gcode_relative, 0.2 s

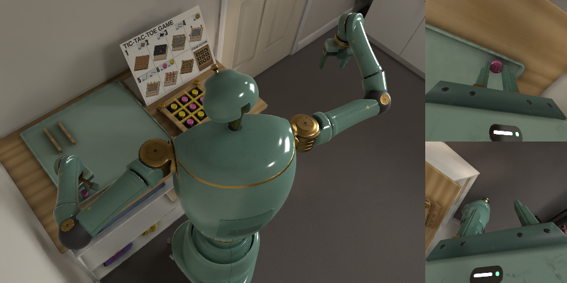R 405 -509 294, 1 0 -100, -17 -99 0, 75. L 176 532 37, 0 0 -100, -60 80 0, 27. Base. Camera -499 257 1386, 50 -17 -85, -23 -97 5

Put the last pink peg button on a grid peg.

T2 G91 G1 X0.9 Y1.2 Z11.5 A0.0 B0.0 C0.0 S20.9
